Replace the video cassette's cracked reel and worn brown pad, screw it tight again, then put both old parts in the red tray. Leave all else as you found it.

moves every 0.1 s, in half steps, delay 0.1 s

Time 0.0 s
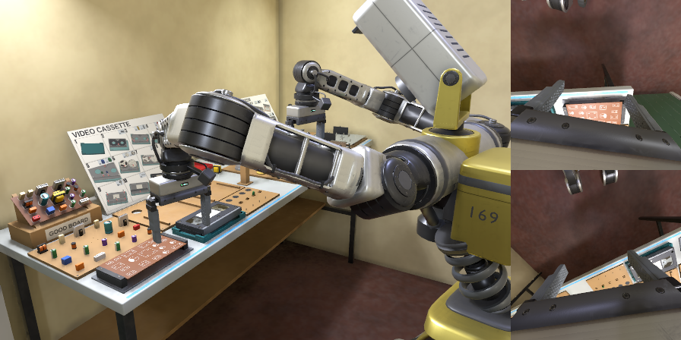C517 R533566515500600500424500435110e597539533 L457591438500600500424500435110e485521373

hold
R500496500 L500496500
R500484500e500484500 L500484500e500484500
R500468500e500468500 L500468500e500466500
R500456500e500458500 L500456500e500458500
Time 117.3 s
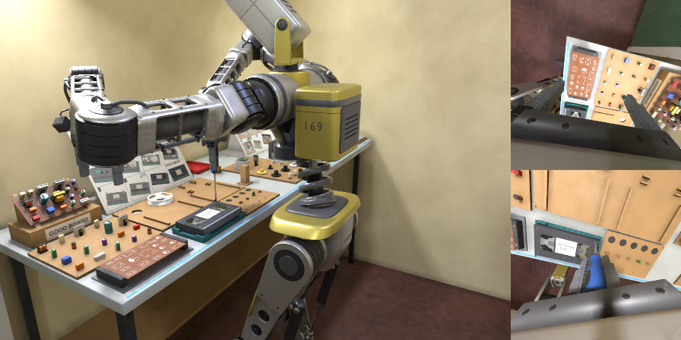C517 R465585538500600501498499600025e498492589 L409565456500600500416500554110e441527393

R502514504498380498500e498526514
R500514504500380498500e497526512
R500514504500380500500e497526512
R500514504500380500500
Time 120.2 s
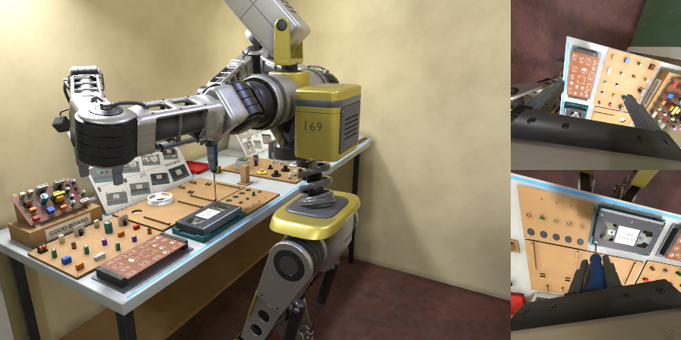C517 R464584538500600500464501407025e499503596 L409565456500600500416500554110e441527393

R500500502500616500500
R502500500500616500500e501480492
R502500500500616502500
R502500500500616502500
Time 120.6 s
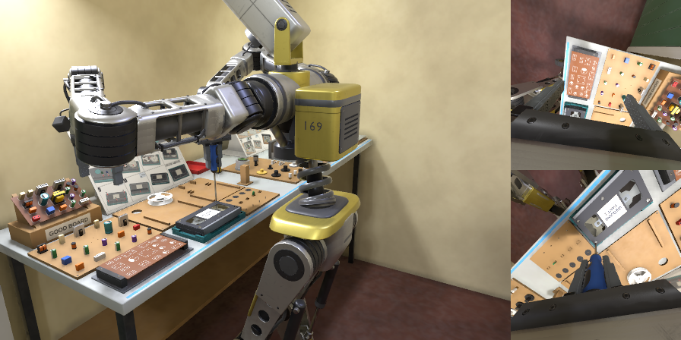C517 R464584539500600500405500470025e499499594 L409565456500600500416500554110e441526393

R502500498500616500500e499480488
R502500498500616500500
R500500498500616500500
R502500498500618500500e500476484
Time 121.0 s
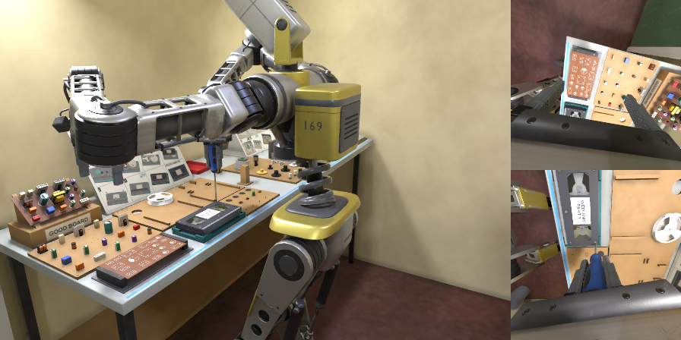C517 R465584538500600500417500555025e499495592 L409565456500600500416500554110e441526393

R502498500500618500500
R500498498500616500500
R500500498500616500500e499472476
R500500498500616500500
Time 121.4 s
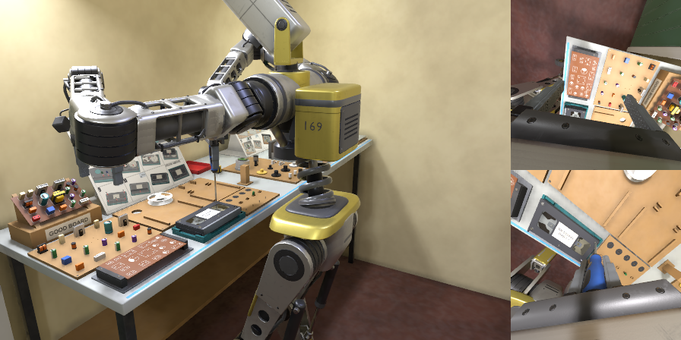C517 R465584538500600500492500600025e499489587 L409565456500600500416500554110e441527393

R500500498500616500500
R498500500500616500500
R498500500500616500500e498468464
R498500498500616500500
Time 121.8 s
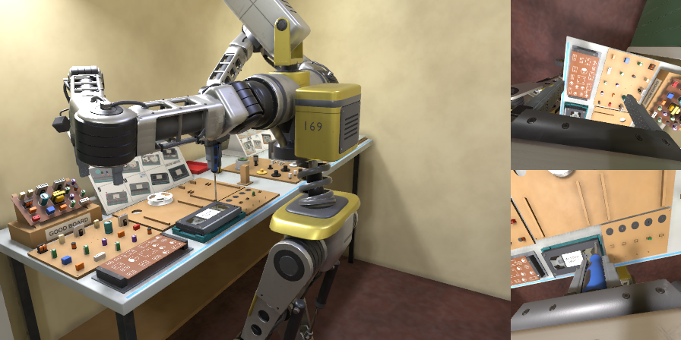C517 R465584538500600500573500569025e499483581 L409565456500600500416500554110e441527393

R498500500500608500500
R498506500500568500500
R500512500500514500500
R502512500500454498500
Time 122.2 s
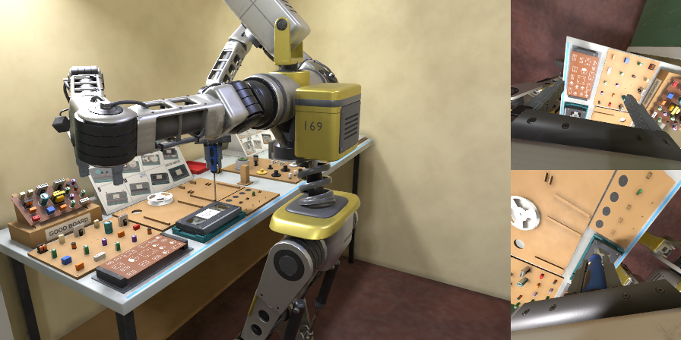C517 R464585538500600500599500513025e498479576 L409565456500600500416500554110e441526393

R502512500500406498500
R504512502498384498500
R504512502498380500500
R503514504500380500500
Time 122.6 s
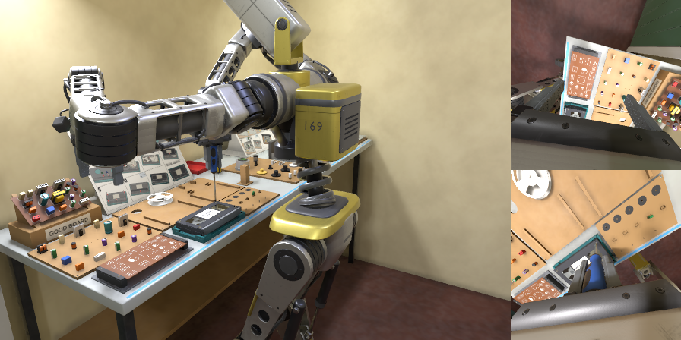C517 R464584538500600500568500573025e498485583 L409565456500600500416500554110e441526393

R502514504500380498500
R502512504500380498500e497532524
R501512506500380500500e498528518
R501512506500380500500e498528518
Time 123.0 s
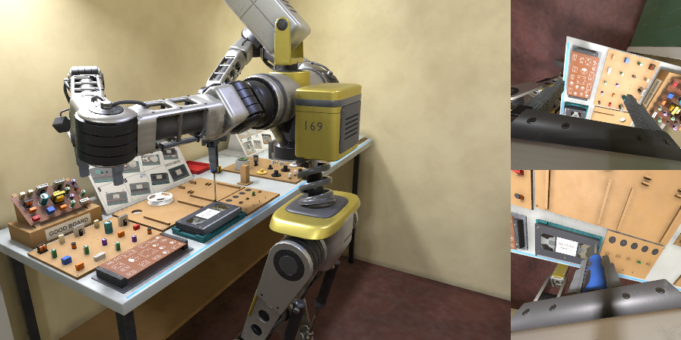C517 R465584538500600500485500599025e499491589 L409565456500600500416500554110e441527393

R499512506500382500500e498528518
R500512504502382500500
R500512504502380500500
R497512506500380500500
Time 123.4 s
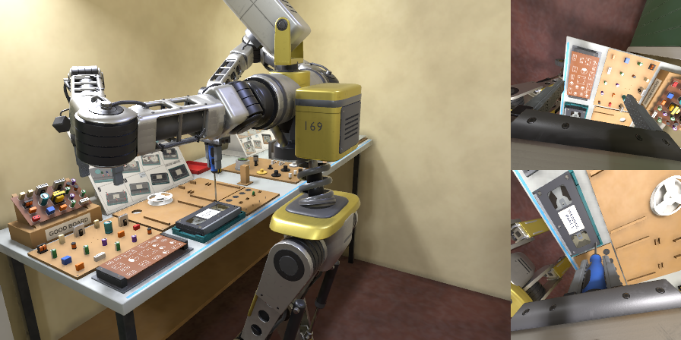C517 R465584538500600500414500550025e499496592 L409565456500600500416500554110e441527393

R497512506500380500500e499524512
R498512504500380502500e497516506
R498512504500380502500
R496512502500382502500
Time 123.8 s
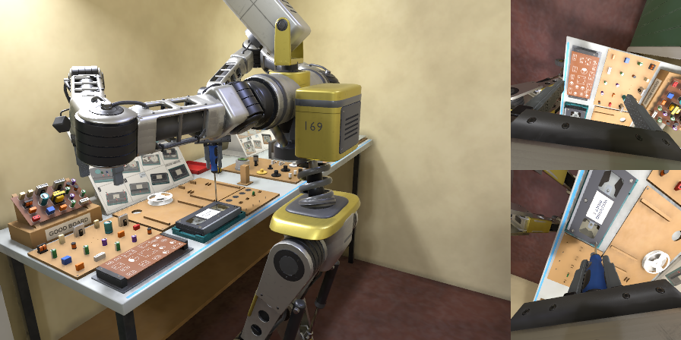C517 R464584538501600499407501464025e499500594 L409565456500600500416500554110e441526393

R496512502500382502500
R496512502500380502500e496520503
R496512500500380502500e497518506
R498512500500380502500e497518506
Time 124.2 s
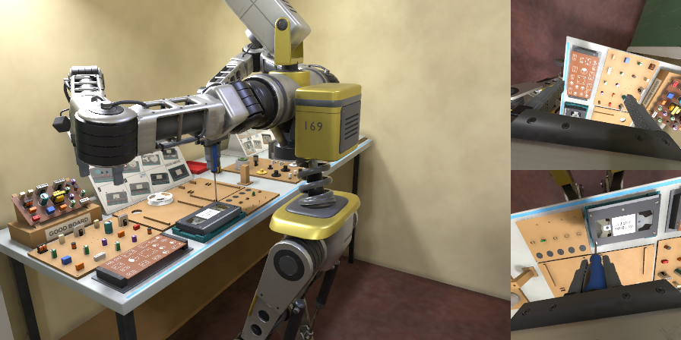C517 R464584538501600500470500405025e498503596 L409565456500600500416500554110e441527393

R498512500498380502500e499518506
R498512500498380502500e499518506
R500512498500388502500
R500512500500430502500
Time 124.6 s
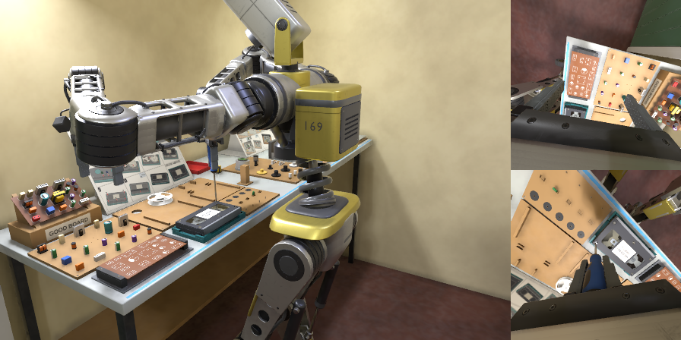C517 R464584538501600501555500417025e498506596 L409565456500600500416500554110e441526393

hold
hold
hold
R500504500
R500498500498506500500
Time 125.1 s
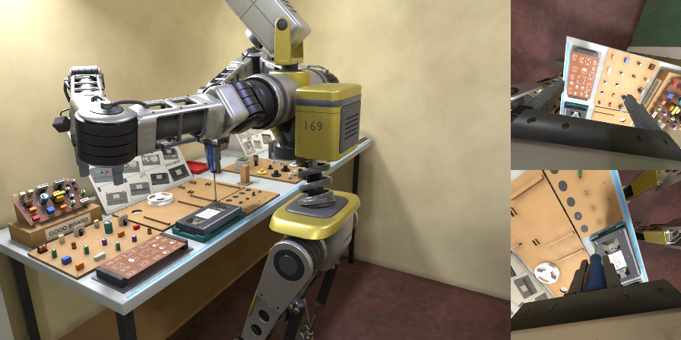C517 R464584538501600501571500429025e498506596 L409565456500600500416500554110e441526393

R498496502498548500500
R498496502500592500500e502486496
R500498502502612500500
R500500502502616500500
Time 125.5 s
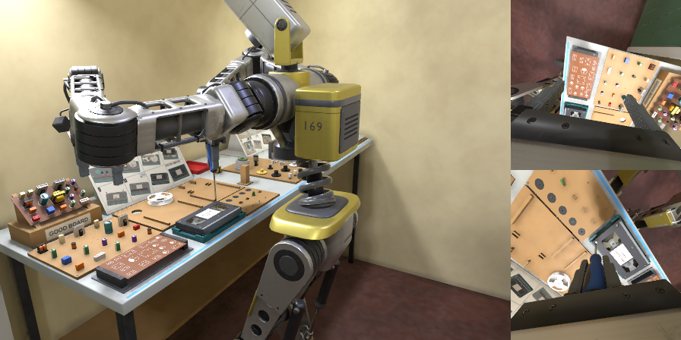C517 R464584538501600500530500405025e498504596 L409565456500600500416500554110e440527393

R502500504500616500500e502484496
R502500504500616502500
R502500500500616502500
R502500500500616500500e501482492
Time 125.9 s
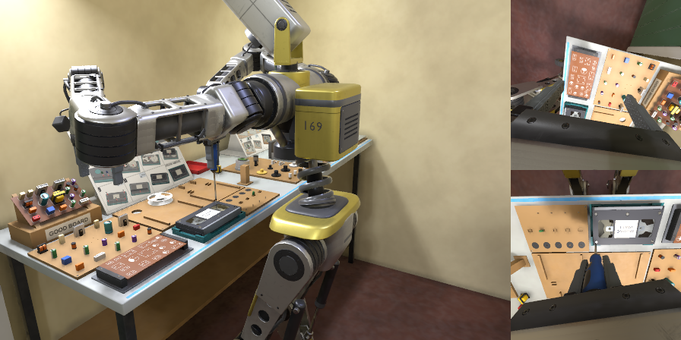C517 R464584539500600500445500417025e499501595 L409565456500600500416500554110e441527393

R502498500500616500500
R502500498500618500500
R502500498500618500500e500478486
R502500500500616500500
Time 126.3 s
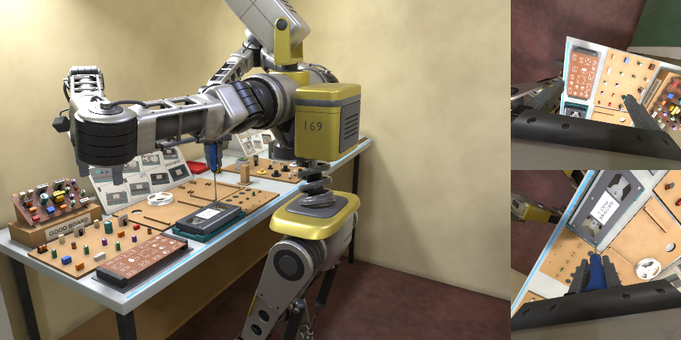C517 R465584539500600500400500492025e499496593 L409565456500600500416500554110e441527393

R502500500500616500500
R502500500500616500500e500476484
R502500498500616500500
R502500498500616500500
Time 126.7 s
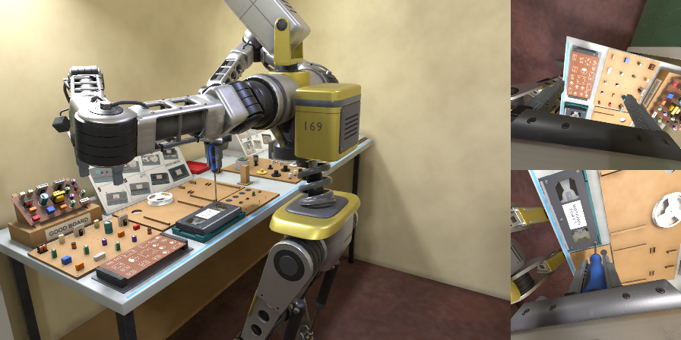C517 R465584539500600500431500572025e499491589 L409565456500600500416500554110e441526393

R500500498500616500500e499472476
R500498498502616500500
R500498498502618500500
R500500498500618500500
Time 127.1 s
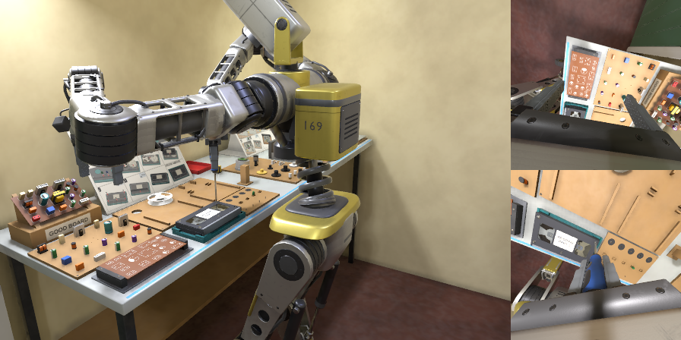C517 R465584538500600500513500599025e499485584 L409565456500600500416500554110e441526393

R498500498500616500500e500470464
R498500500500616500500
R498500500500616500500
R498502500500608500500
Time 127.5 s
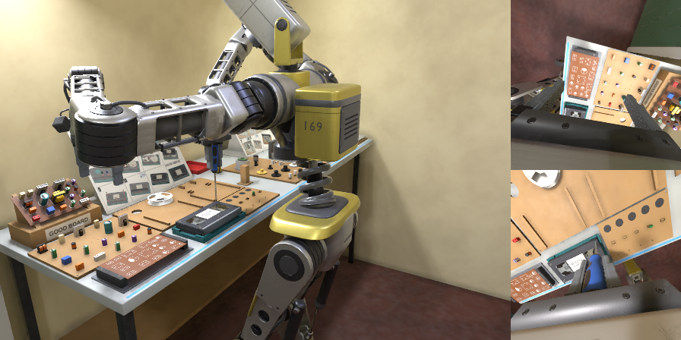C517 R465584538500600500580500561025e499480578 L409565456500600500416500554110e441527393

R498506500500566500500
R500510500500514500500
R502512500500454500500
R502512500500406500500
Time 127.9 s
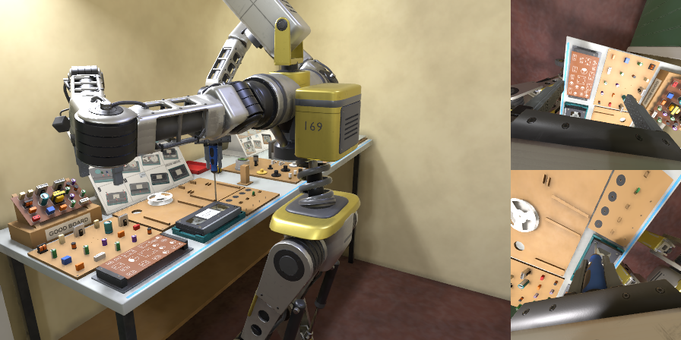C517 R465584538500600501598500520025e499477573 L409565456500600500416500554110e441527393

R502512502498384500500
R502512502498380498500
R502512502498380500500
R504512502498380500500e496534532
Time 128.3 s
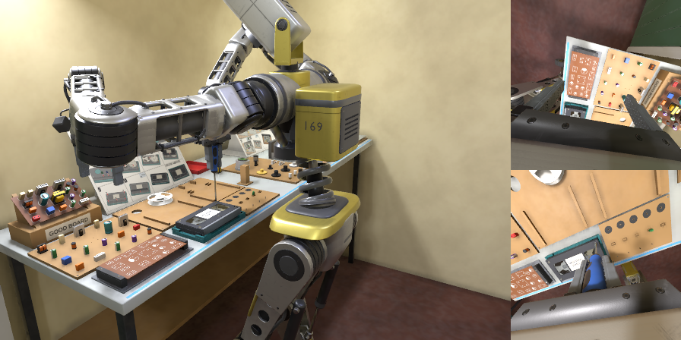C517 R465584538500600501559499581025e499482580 L409565456500600500416500554110e441527393

R502512502498380500500e497532528
R502512502500380498500e497534528
R502512502500380498500e497534526
R502512504498380498500e499532524
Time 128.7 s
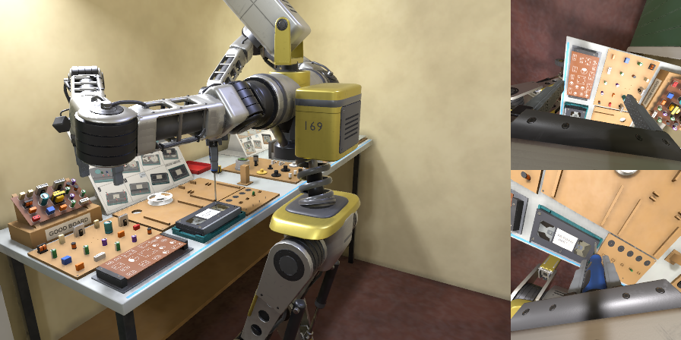C517 R465584538500600501463499593025e499490588 L409565456500600500416500554110e441527393

R502512504500380498500
R502512502500380498500
R502512504500380498500
R500512504500380498500e496526514
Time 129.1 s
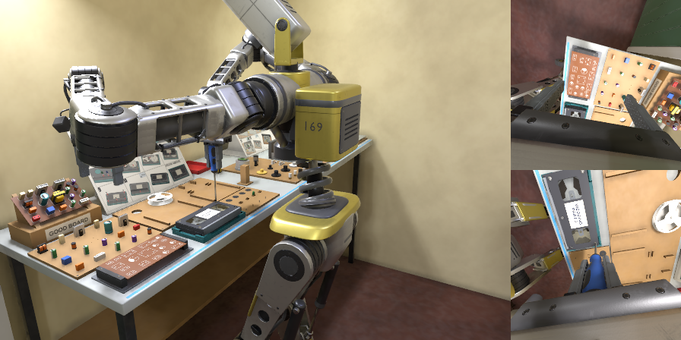C517 R464584538500600500404500529025e499496592 L409565456500600500416500554110e441527393

R500512504500380498500e497522512
R500514502500380500500e497524510
R500514502500382500500e497524510
R500514502500382500500e495526507
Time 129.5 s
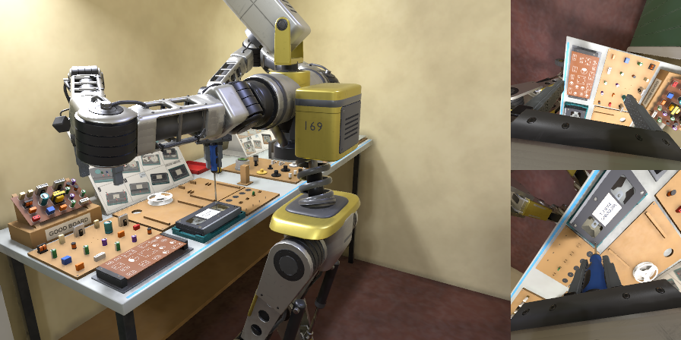C517 R464584538500600500418500443025e499499594 L409565456500600500416500554110e441527393

R498514502500380500500e495524507
R498514502500380500500
R500514502500380500500
R500514502500380500500
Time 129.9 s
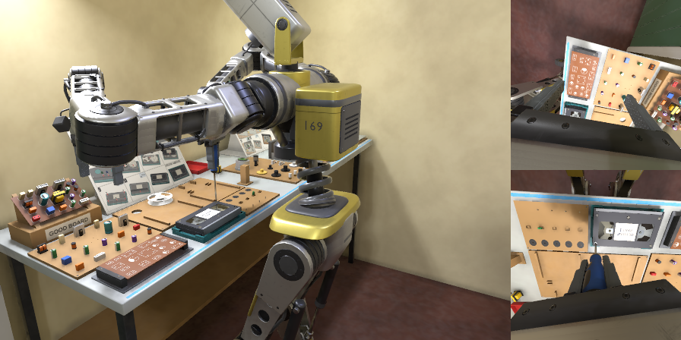C517 R464584538500600500493500400025e498503596 L409565456500600500416500554110e441526393

R500514500500380500500e496520503
R500514500500390500500e498514504
R500514500500430500500e498510502
hold
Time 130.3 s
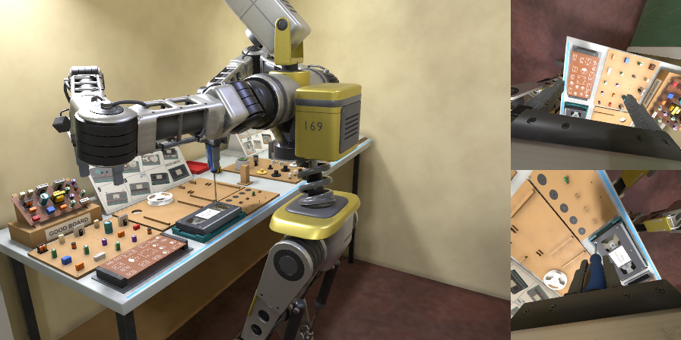C517 R464584538501600500568500426025e498505596 L409565456500600500416500554110e441527393

R500514502500494502500
hold
hold
R500504502
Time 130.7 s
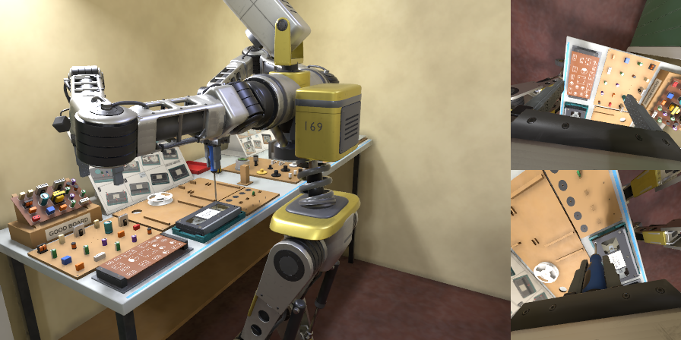C517 R464584538500600501571500430025e498505596 L409565456500600500416500554110e441527393

R498496504500506500500
R498490504500546500500
R500488502500590500500
R502492500500608500500e504480497
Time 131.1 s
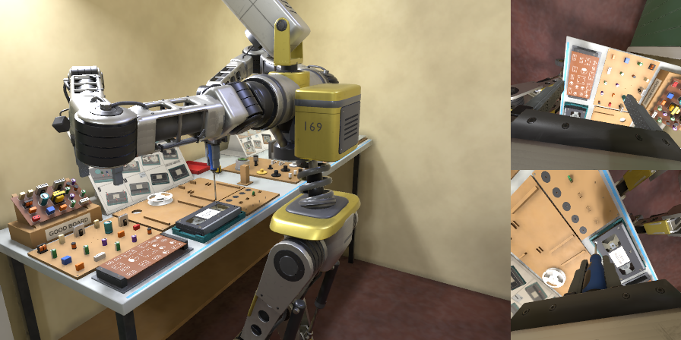C517 R464583538501600500542500409025e499504596 L409565456500600500416500554110e440527393

R504494500500610500500e503476492
R508494497500610500500
R513496494500612500500
R517498490500612500500e501476488
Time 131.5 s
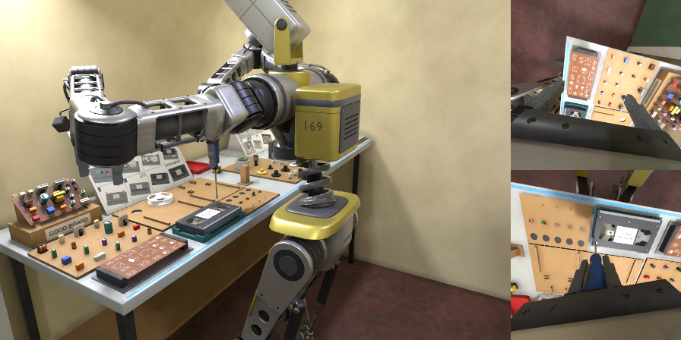C517 R466582537501600500460500408025e500499595 L409565456500600500416500554110e441527393

R519496490500612500500e502470482
R520496488500612500500
R522498487500612500500
R524500485500612500500e500470480
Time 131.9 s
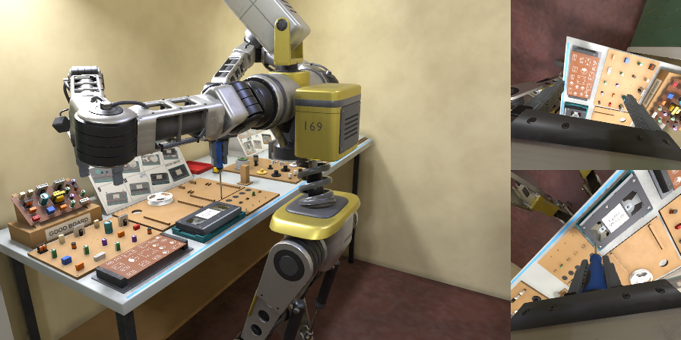C517 R469581535500600500408500461025e500494592 L409565456500600500416500554110e441527393

R524500485500612500500e501466474
R524500485500612500500e501468474
R524500485500612500500e501468472
R522502485500612500500e500466468
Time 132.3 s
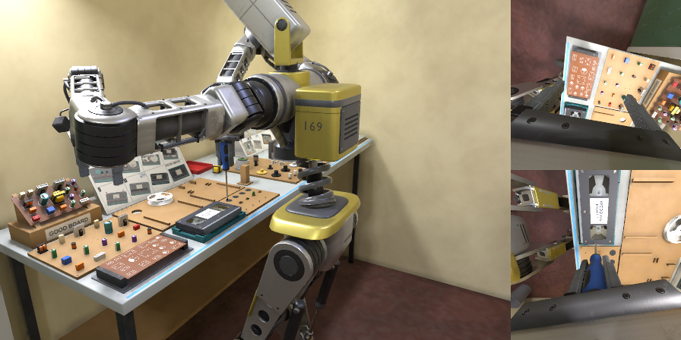C517 R476581532500600500415500553025e500485585 L409565456500600500416500554110e441527393

R522504487500612500500e500466464
R520504488500612500500e503466462
R516504488500612500500e503466458
R511504489500612500500e504466454
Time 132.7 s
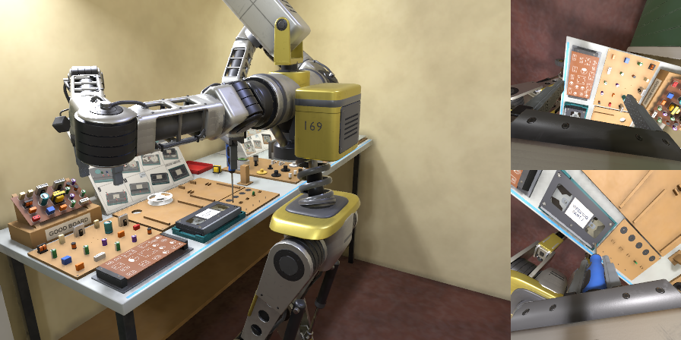C517 R480582529500600500485500599025e501477577 L409565456500600500416500554110e441527393

R509504493500612500500e504468452
R505504495500612500500e506470450
R502506496500612500500
R498508498500610500500
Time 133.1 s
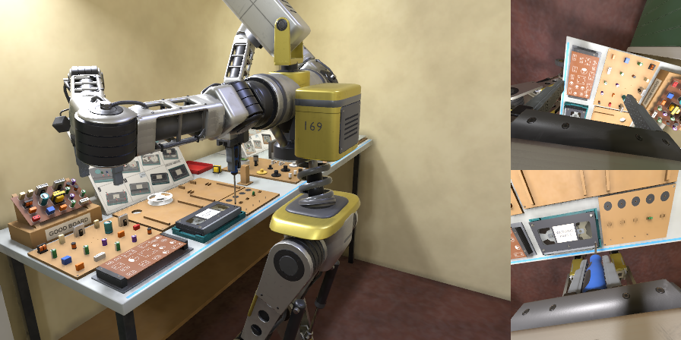C517 R481583527500600500566500575025e502471565 L409565456500600500416500554110e441527393

R498510500500602500500
R498514500500564500500
R500514500500522500500
R500514500
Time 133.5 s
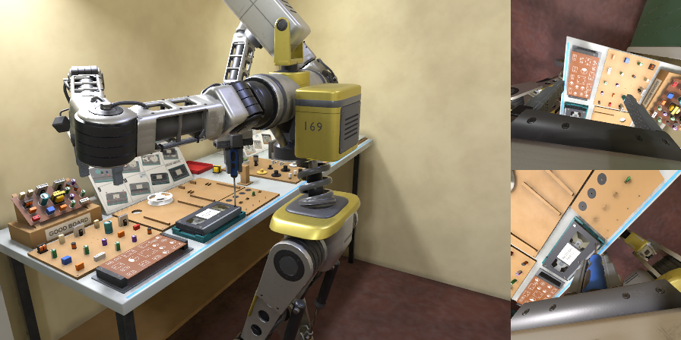C517 R481585527500600501594500535025e502468557 L409565456500600500416500554110e440527393

R502516500498490500500
R502516500498450500500
R502516500498404498500
R502516502498384498500
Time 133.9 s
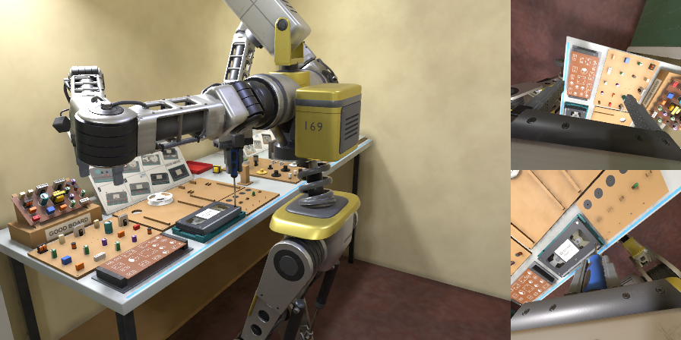C517 R481585527500600501575500566025e501470562 L409565456500600500416500554110e441527393

R503516504498380500500
R503516504498380500500
R502516504500380498500
R502516504500380498500
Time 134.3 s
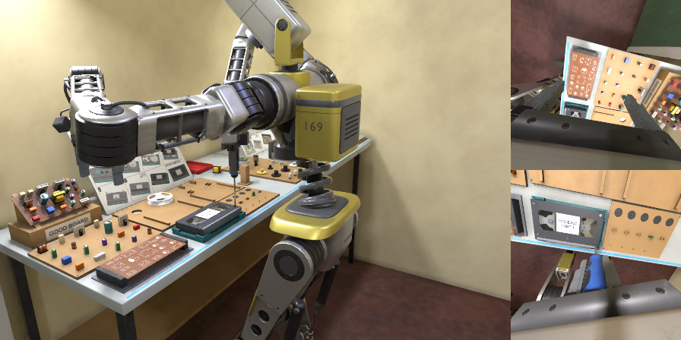C517 R481585527500600500496500600025e499477573 L409565456500600500416500554110e441527393

R502516504500380498500e486534531
R502516504500380498500e487532525
R499516506500380498500e487534527
R499516506500380498500e489534525
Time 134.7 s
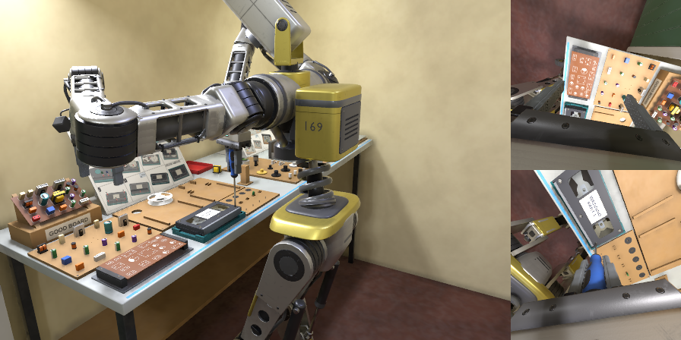C517 R481585528500600500419500559025e498483580 L409565456500600500416500554110e441527393

R499516506500380500500e489532521
R500516504500380500500e490530519
R500516504502380500500e488530515
R498516504502380500500e488530513
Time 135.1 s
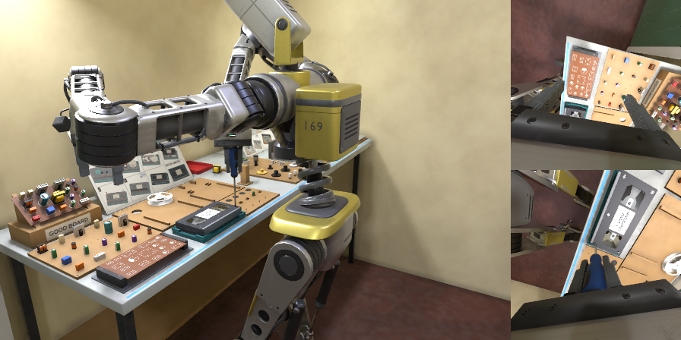C517 R481585528500600500404500473025e497488584 L409565456500600500416500554110e441526393

R498516504500380500500e492526513
R498516504500380500500
R498516502502382500500
R498516500502382500500
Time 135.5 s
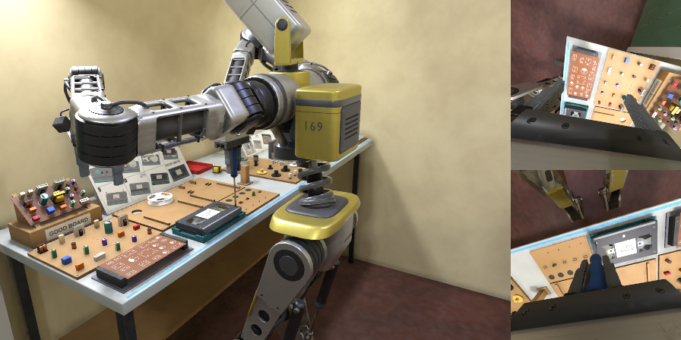C517 R480585528500600500461500408025e496492587 L409565456500600500416500554110e441527393

R500516502500380500500e491522505
R500516502500380500500e493520505
R500516500500380500500e491522505
R500516500500380500500e491522505
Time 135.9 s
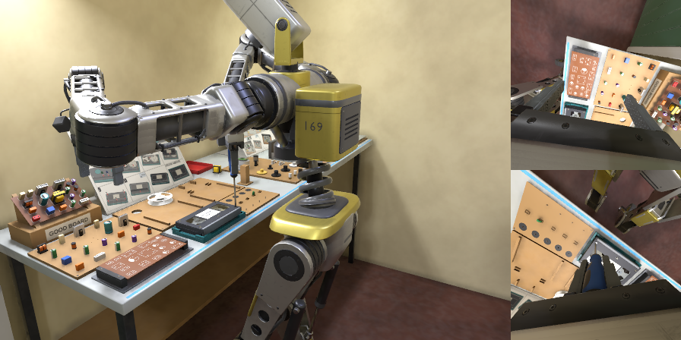C517 R480585527500600501547500412025e496495588 L409565456500600500416500554110e441527393

R500516500498388500500e493522507
R500516502498430500500
hold
hold
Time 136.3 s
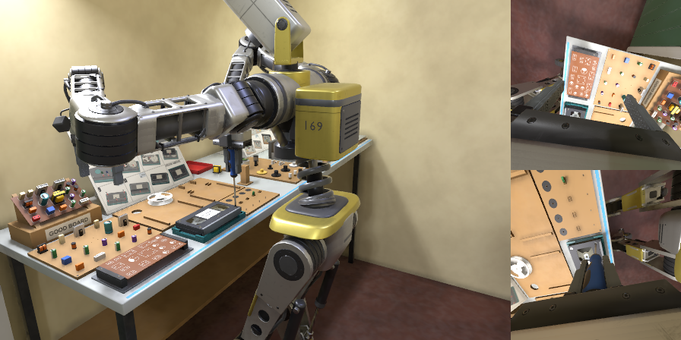C517 R480585527501600501585500447025e495497589 L409565456500600500416500554110e441526393

hold
R500506502
R502496502500506500500
R500494502500546500500
R498496502500592502500e505484495
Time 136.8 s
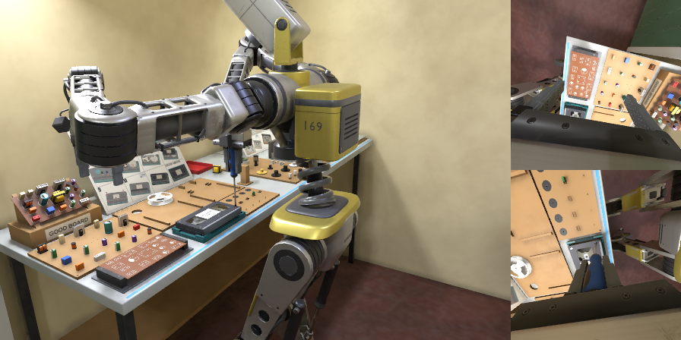C517 R480584527501600500581500441025e496496590 L409565456500600500416500554110e441527393

R498500502500612500500
R500500502500616500500e503482490
R500500502500616500500
R500502502500616500500e503480488
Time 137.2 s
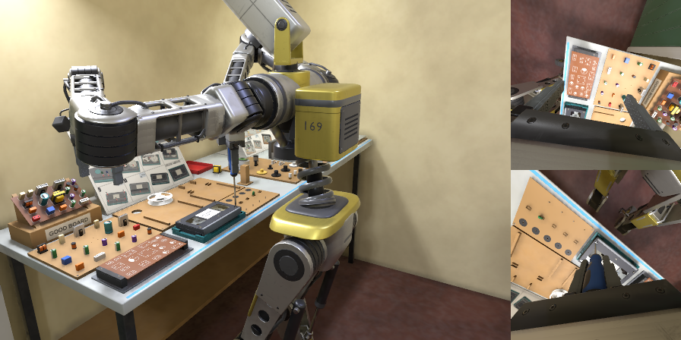C517 R480584528500600500521500402025e497493588 L409565456500600500416500554110e441527393

R500500502500618500500
R500500502500618500500
R502500502500616500500e504476482
R502500502500616500500
